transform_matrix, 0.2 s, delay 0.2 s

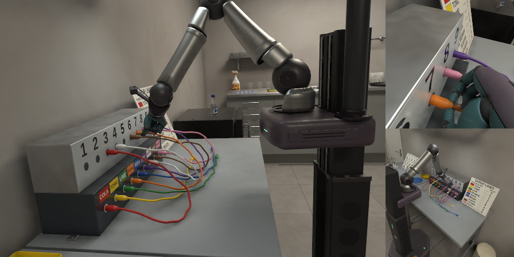R 584 -148 161, 50 -6 -86, -10 -99 1, 0, tips 17 35 106, 19 55 108, 7 45 63, -10 43 56, -22 41 51. Base. Camera 313 925 416, 7 -97 -21, -100 -6 -7
matrix: 0.859 -0.105 0.501 0.584 -0.087 -0.994 -0.059 -0.148 0.505 0.007 -0.863 0.161; gripper: 0.000; thumb: 0.017 0.035 0.106; index: 0.019 0.055 0.108; middle: 0.007 0.045 0.063; ring: -0.010 0.043 0.056; little: -0.022 0.041 0.051
base: 0.000 0.000 0.000

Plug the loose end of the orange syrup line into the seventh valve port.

matrix: 0.860 -0.097 0.501 0.582 -0.080 -0.995 -0.055 -0.148 0.504 0.007 -0.864 0.161; gripper: 0.001; thumb: 0.018 0.032 0.106; index: 0.019 0.062 0.107; middle: 0.007 0.043 0.070; ring: -0.010 0.041 0.062; little: -0.021 0.039 0.056
